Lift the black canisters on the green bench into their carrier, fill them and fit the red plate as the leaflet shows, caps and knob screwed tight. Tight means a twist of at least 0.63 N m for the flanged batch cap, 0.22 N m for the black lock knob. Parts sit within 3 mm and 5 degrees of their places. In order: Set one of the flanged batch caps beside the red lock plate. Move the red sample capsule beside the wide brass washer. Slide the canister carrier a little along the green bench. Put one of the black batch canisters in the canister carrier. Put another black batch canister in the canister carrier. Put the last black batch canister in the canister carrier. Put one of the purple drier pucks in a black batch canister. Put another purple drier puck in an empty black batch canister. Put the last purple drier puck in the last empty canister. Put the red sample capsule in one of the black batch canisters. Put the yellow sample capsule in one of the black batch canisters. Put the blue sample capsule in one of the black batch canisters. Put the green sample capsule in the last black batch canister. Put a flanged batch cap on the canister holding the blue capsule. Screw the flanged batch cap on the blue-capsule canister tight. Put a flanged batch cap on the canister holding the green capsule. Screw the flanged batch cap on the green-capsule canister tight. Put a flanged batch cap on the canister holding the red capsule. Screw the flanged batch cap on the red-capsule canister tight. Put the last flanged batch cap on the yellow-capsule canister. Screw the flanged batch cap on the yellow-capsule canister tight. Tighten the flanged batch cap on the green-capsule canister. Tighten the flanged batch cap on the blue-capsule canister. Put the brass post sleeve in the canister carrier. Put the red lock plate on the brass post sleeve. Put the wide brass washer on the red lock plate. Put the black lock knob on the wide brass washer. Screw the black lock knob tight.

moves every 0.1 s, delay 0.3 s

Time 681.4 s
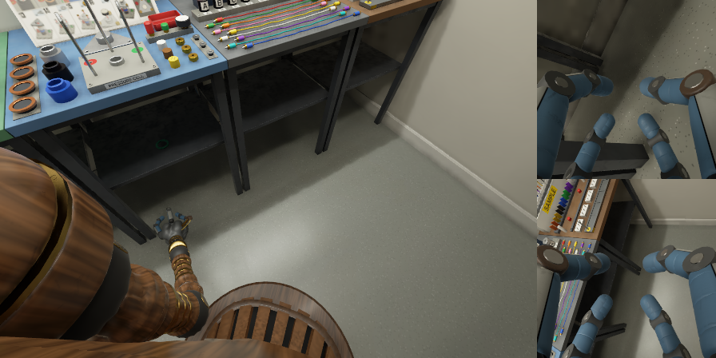C555 R614489381524564573498575434060t500460679i539500678m500540679r461500679e648508266 L372775385454539580588527538050t500535679i535500679m500465679r466500679e446675266

L500502503490502501500
L501502501492501500500
L500502499494501500500
L500502498493501500500
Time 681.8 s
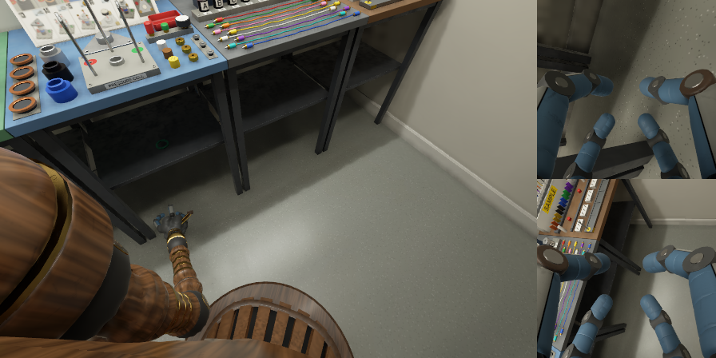C555 R614489381524564573498575434060t500460679i539500678m500540679r461500679e648508266 L372776387456550574589535530050t500535679i535500679m500465679r466500679e446675266

L501504497490502500500
L502506495488503499500
L504507493487503498500e495500498
L505508490487503498500
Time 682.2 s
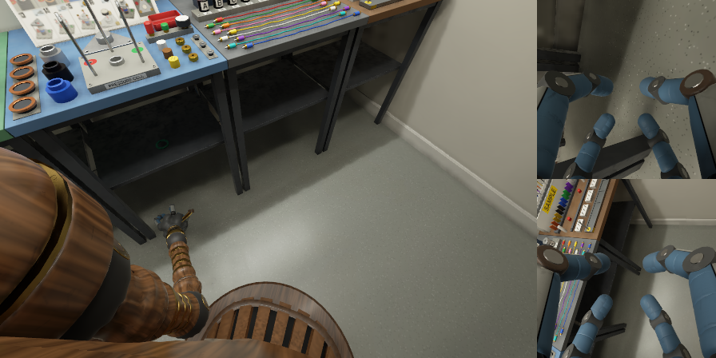C555 R614489381524564573499575434060t500460679i539500678m500540679r461500679e648508266 L372778386457559568589539523050t500535679i535500679m500465679r466500679e445675266

L506510486485504497500
L506511484485504497500
L507511483486503496500
L508511480486503496500
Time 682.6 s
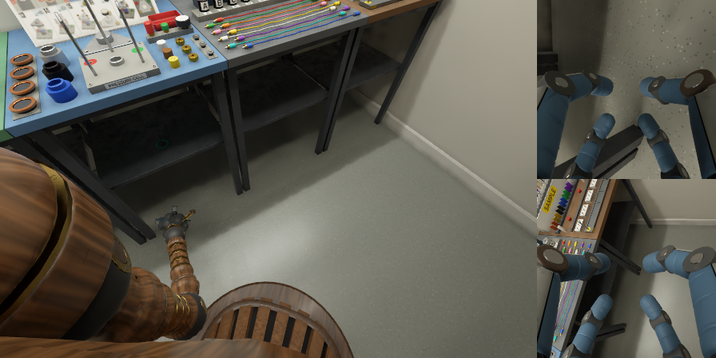C555 R614489381524564573498575434060t500460679i539500678m500540679r461500679e648508266 L375782382462573557591539511050t500535679i535500679m500465679r466500679e444675265

L509511478486504495500
L510511476486504494500
L511510474486505494500
L512510473486505493500
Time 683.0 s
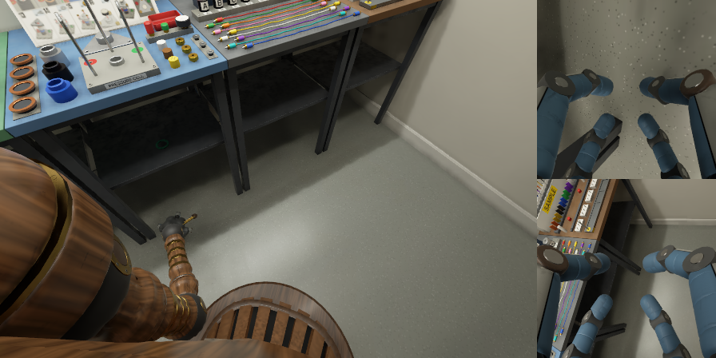C555 R614489381524564573498575434060t500460679i539500678m500540679r461500679e648508266 L379788372469586542594535497050t500535679i535500679m500465679r466500679e444676264

L513509472486504492500
L515508471486505492500
L516507470486505492500
L516505469486505491500
